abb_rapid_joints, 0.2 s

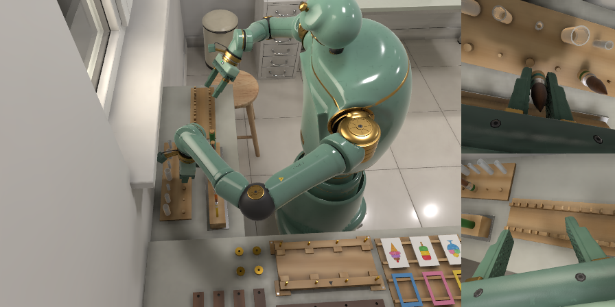R joints 43 54 -32 141 77 -95 -106, 481 -183 876, 57 34 -75, 34 -92 -17, 66. L joints 98 33 -93 94 -134 94 35, 588 150 805, 18 0 -98, 2 -100 0, 18. Torso joints 202. Base. Camera 483 788 1809, -4 -58 -81, -100 7 0
T_ROB_R: MoveAbsJ [43.4,53.9,-31.7,141.2,77.2,-95.4,-105.5], vmax, fine, tool0;
T_ROB_R: g_MoveTo 66.5;
T_ROB_L: MoveAbsJ [98.1,32.9,-93.0,93.6,-133.6,94.4,35.3], vmax, fine, tool0;
T_ROB_L: g_MoveTo 17.7;
Set_torso [201.9];
Set_base [0.0,0.0,0.0];

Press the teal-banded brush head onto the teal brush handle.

T_ROB_L: MoveAbsJ [100.5,32.8,-92.5,100.2,-136.7,96.9,41.7], vmax, fine, tool0;
T_ROB_L: g_MoveTo 0.0;
Set_base [0.0,0.1,0.0];
